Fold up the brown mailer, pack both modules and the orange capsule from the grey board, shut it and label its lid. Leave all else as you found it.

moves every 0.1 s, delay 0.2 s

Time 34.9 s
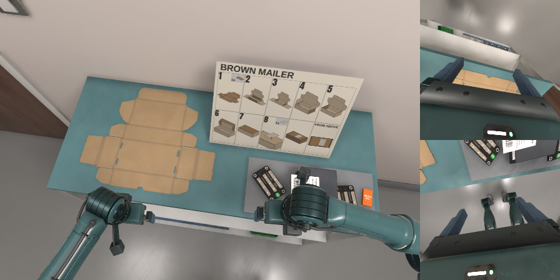C567 R545681271500600500600500494110e614648252 L446702274499600499400499507110e419639204

hold
B500501500
B501503500
B502506499
B503510499
B504514499
B505517499
B506520499
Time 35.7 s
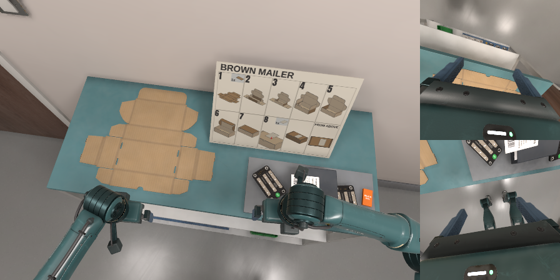C567 R542681273500600500600500493110e611648254 L443702275499600499400499508110e415639206

B506522498
B507525498
B508528498
B509530498
B509532497
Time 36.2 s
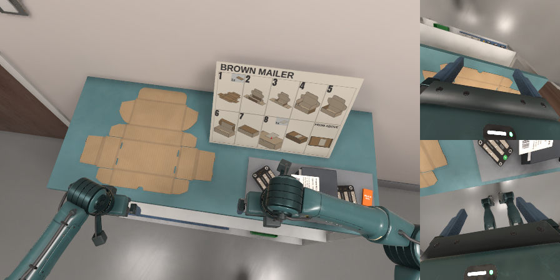C567 R532681277500600500600500493110e599648258 L433702280499600499400499508110e404639211

B510534497
B510537497
B511538498
B511539497
B512540497
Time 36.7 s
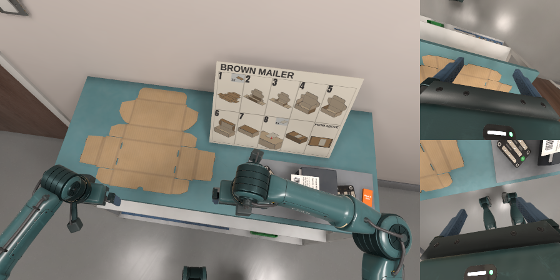C567 R513681284500600500600500492110e583648263 L414702288499600499400499509110e387639219

B512541497
B512541497
B512541497
B512541497
B512541497
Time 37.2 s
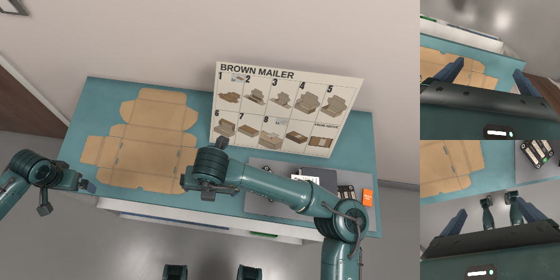C567 R496681291500600500600500491110e563648271 L397703296499600499401500510110e367639228

B511540497
B511539497
B511538497
B511536497
B510534497
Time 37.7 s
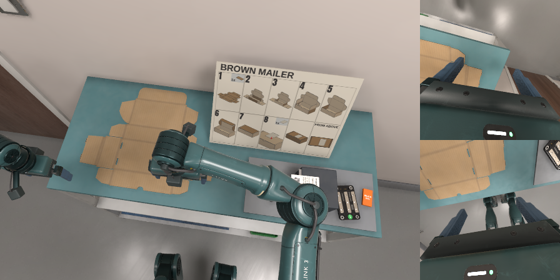C567 R475681300500600500599500490110e544648278 L377702306499600499401499511110e347639238

B509533497
B508530498
B508528498
B508525498
B507522498
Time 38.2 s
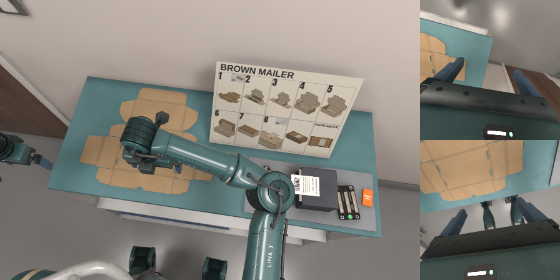C567 R460681306500600500599500489110e529648284 L362703313499600499401500512110e332639245

B505519499
B504517499
B504514499
B503510499
B502506499
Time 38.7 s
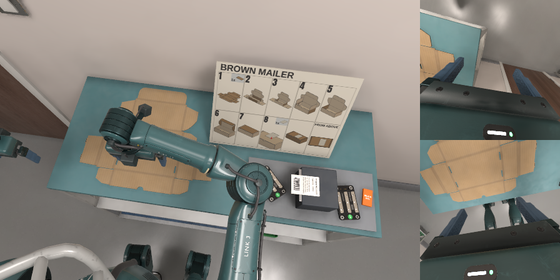C567 R451681310500600500599500488110e520648288 L353702318499600499401500513110e322639250

B501503500
hold
hold
hold
hold
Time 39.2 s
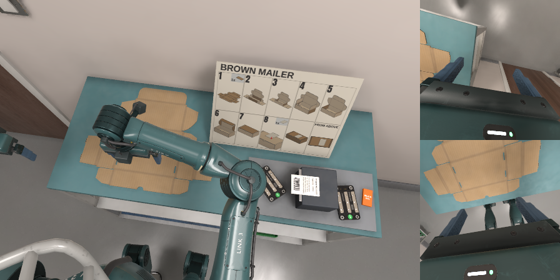C567 R450681311500600500599500488110e518648288 L351702319499600499401499513110e321639251

hold
R499502500499500502500
R498506499499500504500
R497510498498500506500
R496513497497500508500
R495515497496500511500e510524500
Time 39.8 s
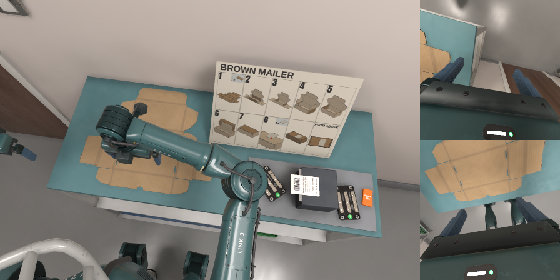C567 R449683311495600499599504488110e520651288 L351702319499600499401499513110e321639251

R495517496495500513500e513530499
R494519495495501515500e516533496
R494520494495502517500e519535493
R494520493494503518500e520538490
R495520492494504520500e521542486
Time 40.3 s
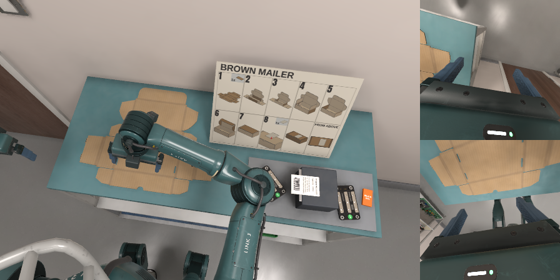C567 R446692308471595490595527486110e528666287 L351703319499600499401500513110e321639251

R496520492494506521500e524544481
R498519491494508521500e524546476
R500518491494509521500e523544472
R503517491495510520500e523543467
R506516491495511520500e523540463
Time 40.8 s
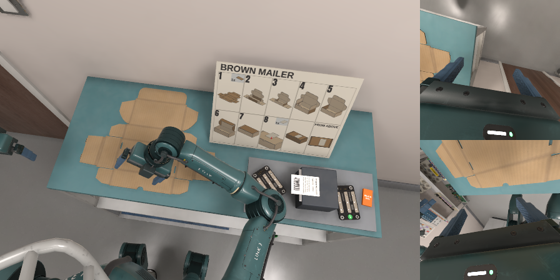C567 R445703304435574486574559469110e539688277 L351702319499600499401500513110e321639251

R508515490496512519500e523536459
R511514489496513518500e522533455
R513512489497514516500e520528452
R515511488497514515500e519523451
R516509488497514513500e519517450
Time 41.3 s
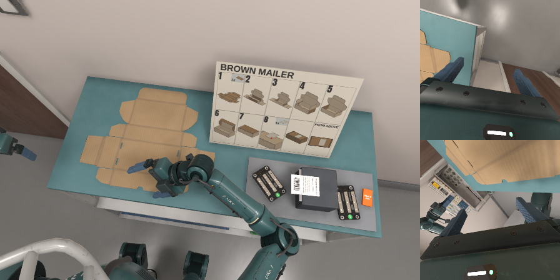C567 R450710298413549500543576450110e551706255 L351702319499600499401500513110e321639251

R517508487498513512500e518512451
R517507486498513510500e516506453
R517506485498512508500e515502455
R515504485499511507500e514498459
R514503485500510506500e513495462
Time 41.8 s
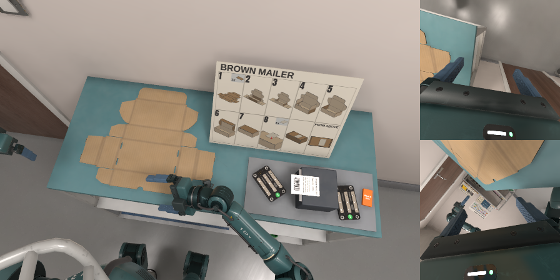C567 R459713292407533518517579441110e561712230 L351702319499600499401500513110e321639251

R513501485500509505500e511493465
R511499486500508504500
R509499487499507503500
R507499488499506502500
R506498489500504502500
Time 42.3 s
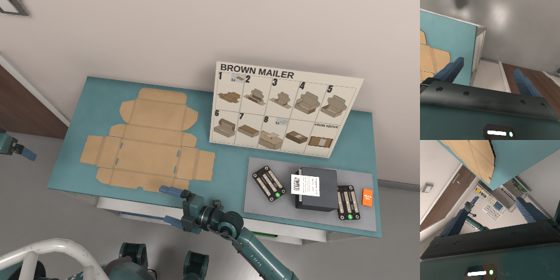C567 R466713284409526533500579438110e567708213 L351702319499600499401500513110e321639251

R505498491500503502500
R503498493500503502500
R502499495
R501499496
hold
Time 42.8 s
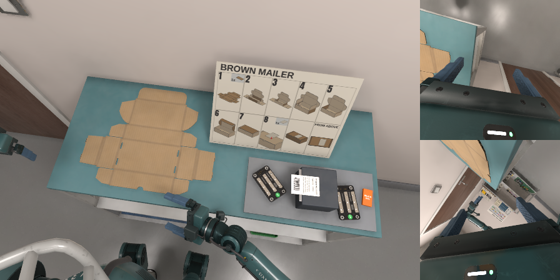C567 R468712281410523538494579439110e570703206 L351702319499600499401499513110e321639251

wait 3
L499500500500499500500
L497500499500497500500
L494501498500494499500
L492502497500491499500e496505493
L490503496500488499500e495506490
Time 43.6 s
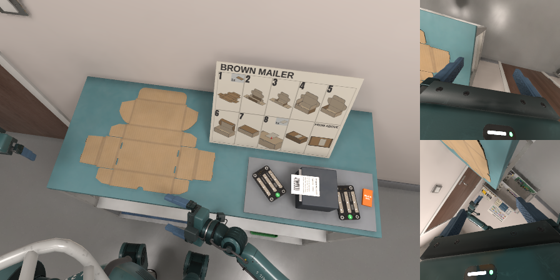C567 R468712280410523538494579439110e570702206 L351703319499600499401499510110e320640250

L489503495500486498500e495508490
L488505494500484497500e494512489
L489507494500482497500e494514489
L490509494499480497500e494516489
L493511494498479496500e495519492
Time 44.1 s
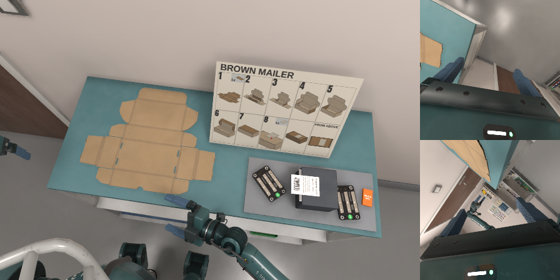C567 R468712280410523538494579439110e570702206 L345704316503600500401503486110e318646245

L495513494497478495500e496521494
L499515495497478495500e496524495
L504516497497479495500e497526498
Re498502498 L510516499496479494500e499527501
L514517501495479494500e501528506
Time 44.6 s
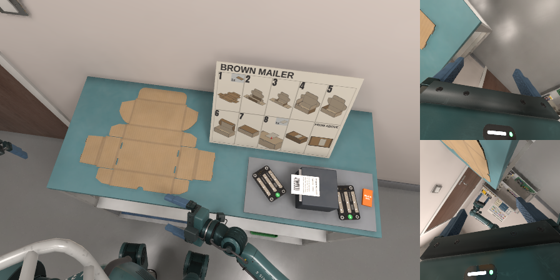C567 R468712280410523538494579439110e570703206 L343712313512599499417510446110e316657242

L519515505495480494500e503527509
L525515507494482495500e506527516
L529513509494483496500e508525519
L532510511494484497500e510522522
L534506512494486498500e511517524
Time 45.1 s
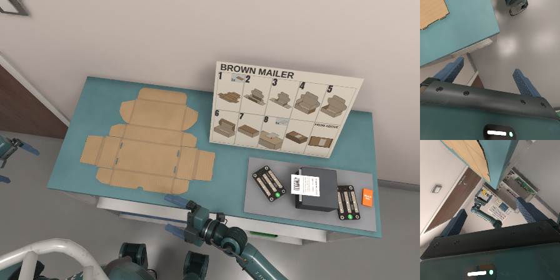C567 R468712280410523538494579439110e570703206 L353719315522597496439510422110e318671247

L536503513495487500500e513513527
L537500514495489502500e515509530
L537497514496490503500e515505529
L534494514497490504500e516499530
L533492513498491505500e516497528
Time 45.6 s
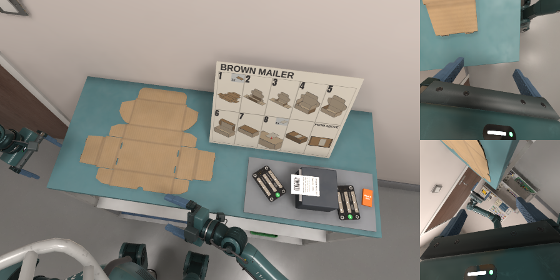C567 R468712280410523538494579439110e570703206 L371721322523597492459502409110e325678262

L530490512499492506500e517493528
L527489511500492506500e516491525
L524488511501492507500e515489522
L521488510502493507500e515489520
L518489508503494507500e513488517
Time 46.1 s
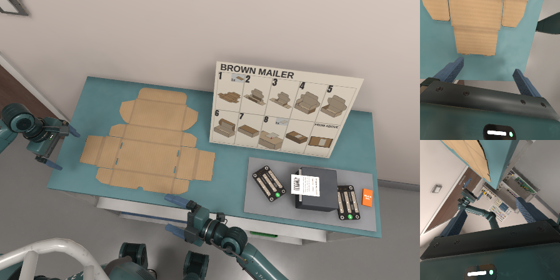C567 R468712280410523538494579439110e570703206 L386716329515599493474497403110e333674276

L514490507503495506500e512487515
L511490506502495506500e510488512
L509491505502496505500e509489510
L507493504502497504500e507493507
L505495503502498502500e505495505
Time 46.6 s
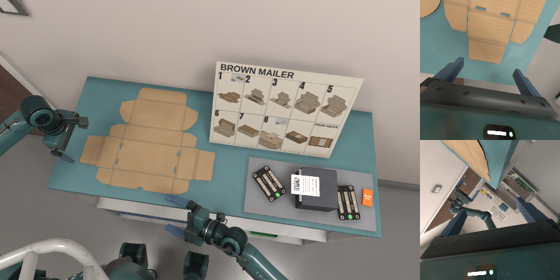C567 R468712280410523538494579439110e570703206 L395711333502600498485499401110e339668284

L502497502501499501500e503496503
hold
hold
hold
hold
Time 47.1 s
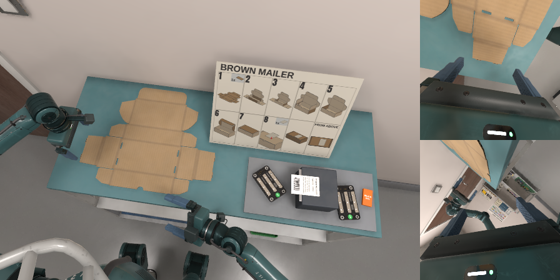C567 R468712280410523538494579439110e570703206 L396709334500600500487500401110e340666285

R500511500500500500460 L500515500
R500523500500500500460 L500531500
R500529500500500500460 L500540500
R500528500500500500460 L500536500
R500525500500500500464 L500522500
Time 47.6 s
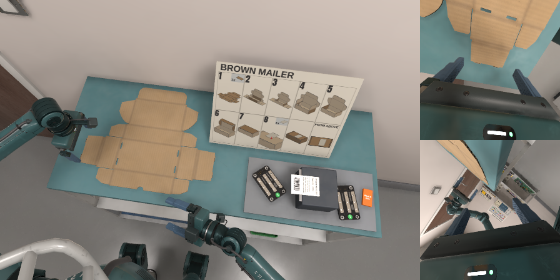C567 R468721280410523538494579439081e567705203 L396721334500600500487500401110e340670284

R500522500 L500508500
R500516499
R500510499
R500504500
hold
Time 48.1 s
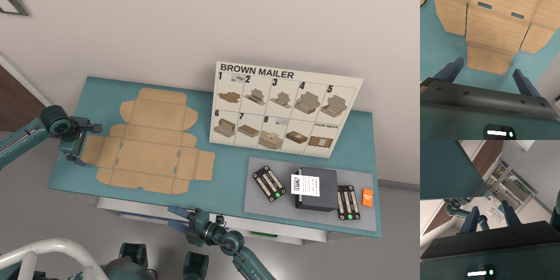C567 R467729280410523538494579439050e564710201 L396725334500600500487500401110e340672284

hold
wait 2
L500509493500501500500
L499517487500503500500
L498518489500503500500
L499513497
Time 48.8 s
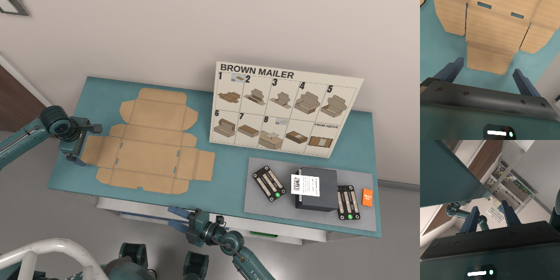C567 R468730280410523538494579439050e564710201 L396727332500600500486500401110e339674282

L500507500
hold
hold
L500503500499500501490
hold
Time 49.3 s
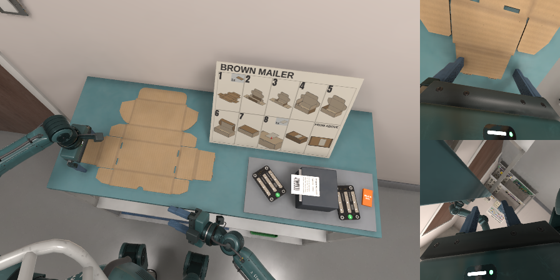C567 R468730280410523538494579439050e563710201 L395731330500600501484501401110e338674281

hold
R500500500 L500503498
hold
hold
L500502498498500500510
L500501498
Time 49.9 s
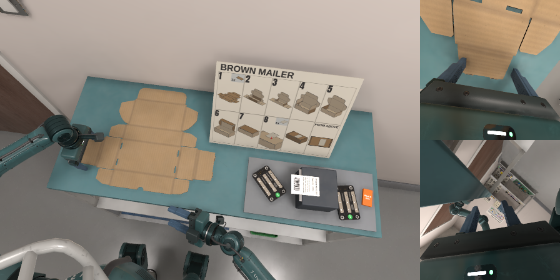C567 R468730280410523538494579439050e563710201 L395731331500600502484502401100e338674281

L500496499
L500491500
L500487501
L500487500
L500492500
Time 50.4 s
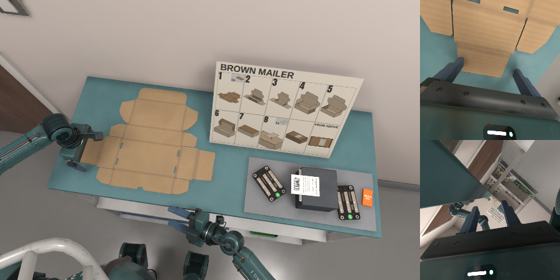C567 R468730280410523538494579439050e564710201 L395728330500600500484500401110e338674282

hold
hold
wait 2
L503500506500499500500e504497505
L505500512500498500500
L505500512500498500500
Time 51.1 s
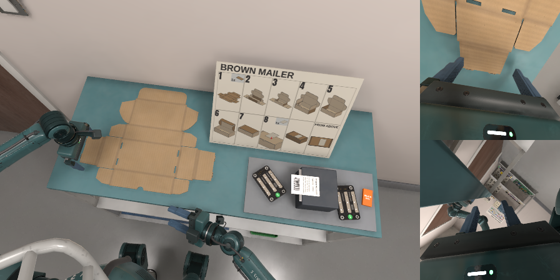C567 R468730280410523538494579439050e564710201 L395726330500600500484500401110e339672282

L503500508
L501500503500499500500
hold
L500500500
hold
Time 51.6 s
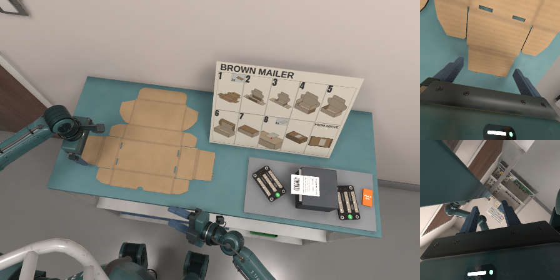C567 R468730280410523538494579439050e564710201 L397726335500600500487500401110e341672285

hold
L500507501
L500514502
L500516502
L500512501501500500500
L500507500
hold
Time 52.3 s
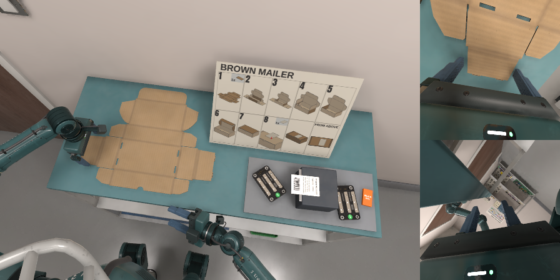C567 R468730280410523538494579439050e564710201 L397731335500600500487500401110e342674285

L500505500500500500490
hold
hold
hold
hold
